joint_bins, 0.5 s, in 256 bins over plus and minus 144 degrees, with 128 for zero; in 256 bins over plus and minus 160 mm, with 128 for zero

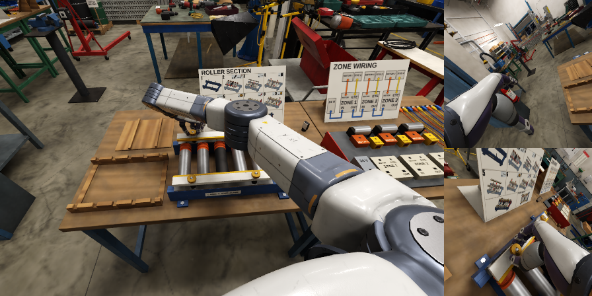R joints 78 6 -85 37 48 -102 120, 702 -197 134, 0 0 -100, 0 -100 0, 23, tips 16 27 124, 24 63 126, 6 65 125, -11 43 56, -22 42 51. L joints 117 97 -77 129 80 -71 34, 442 395 484, 42 0 -91, -91 0 -42, 96, tips 15 12 123, 21 -106 124, 4 -106 125, -13 -107 122, -28 -104 102. Torso joints 793. Base. Camera 123 -37 655, 61 -31 -72, -45 -89 0

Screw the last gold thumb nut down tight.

128 128 128 127 128 128 128 110 128 110 131 130 145 130 128 141 130 128 127 131 128 127 129 128 128 128 128 128 128 128 255 128 128 128 128 128 128 128 128 128 128 128 128 128 128 128 128 128 128 128
